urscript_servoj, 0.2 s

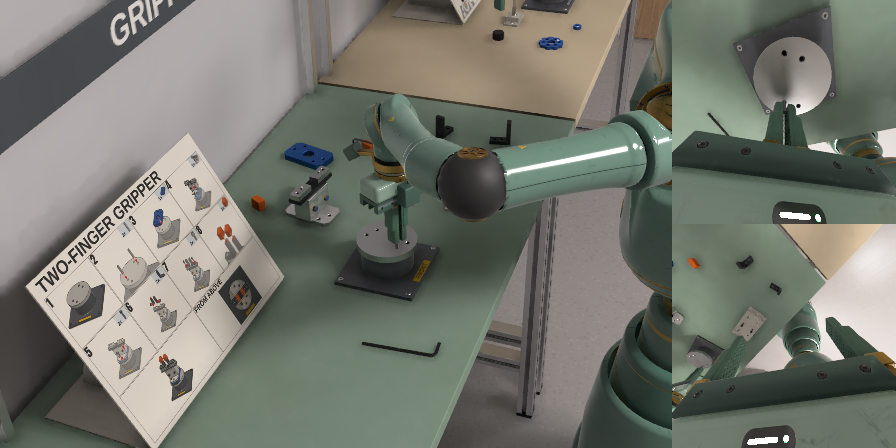R joints 140 50 -106 111 -99 119 -127, 408 -232 1171, -1 1 -100, -57 -82 0, 110. L joints 106 51 -107 104 121 -95 52, 480 261 942, -2 1 -100, -49 -87 0, 5. Torso joints 308. Base. Camera -18 1509 1923, 36 -73 -58, -91 -40 -6
servoj([2.4507, 0.8813, -1.8436, 1.9418, -1.7352, 2.0834, -2.2085]) # right
rq_move(0) # right
servoj([1.8469, 0.8847, -1.8613, 1.8234, 2.1146, -1.6662, 0.9156]) # left
rq_move(244) # left
set_torso([0.308])
set_base([0.000, 0.000, 0.0000])

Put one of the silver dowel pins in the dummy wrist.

servoj([1.8414, 0.8854, -1.8617, 1.8256, 2.1069, -1.6603, 0.9158]) # left
rq_move(254) # left
